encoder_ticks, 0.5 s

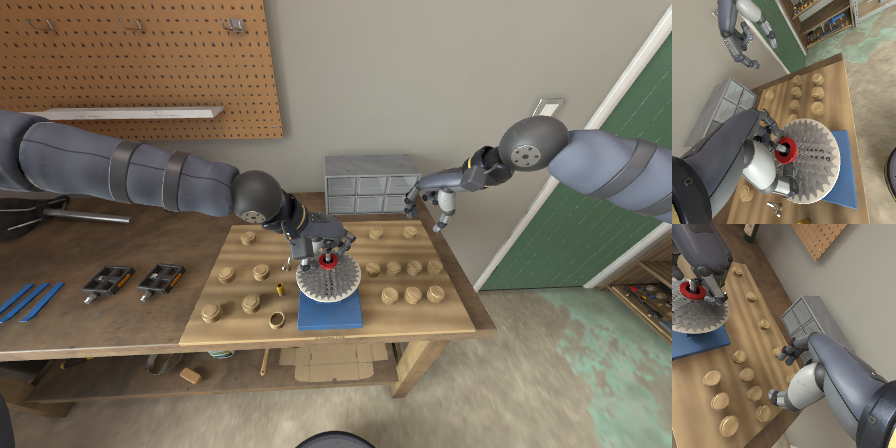R joints 109 58 -95 111 94 -60 15, 522 -179 226, 0 0 -100, 76 65 0, 47, tips 15 15 124, 24 78 125, 7 78 125, -10 41 66, -21 39 59. L joints 125 35 -121 123 87 -35 35, 444 30 168, 1 0 -100, -57 82 0, 32, tips 15 -15 107, 16 -79 108, 6 -44 75, -10 -40 66, -21 -39 60. Torso joints 704. Base. Camera 134 3 543, 75 3 -66, 3 -100 0
3285,2705,962,3314,3112,1361,2224,47,15,15,124,24,78,125,7,78,125,-10,41,66,-21,39,59,3465,2447,668,3443,3040,1653,2448,32,15,-15,107,16,-79,108,6,-44,75,-10,-40,66,-21,-39,60,704,0,0,2048

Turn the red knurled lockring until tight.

3285,2706,962,3314,3112,1361,2224,47,15,16,124,24,78,125,6,78,125,-10,41,66,-22,39,59,3470,2442,664,3450,3010,1647,2503,25,16,-20,106,17,-74,107,6,-43,74,-10,-40,66,-21,-39,59,704,0,0,2048
